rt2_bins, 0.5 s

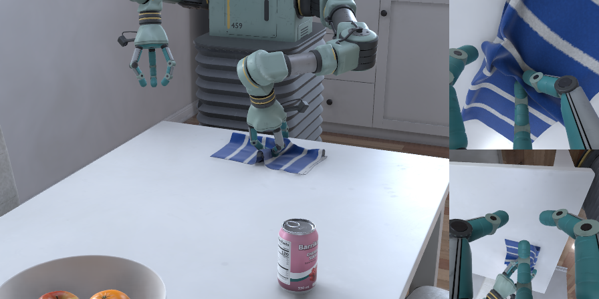R 446 -138 144, 25 16 -95, -85 51 -14, 45, tips 0 -31 147, 26 15 146, -26 15 147. L 499 222 15, -34 5 -94, 56 81 -16, 41, tips 0 7 145, 59 -34 147, -6 -8 146. Camera 2134 827 657, -86 -39 -34, -41 91 -1

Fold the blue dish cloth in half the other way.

0 128 128 128 128 128 128 175 128 128 128 128 128 128 128 128 128 128 128 136 126 127 128 199 128 128 128 131 126 128 128 128 128
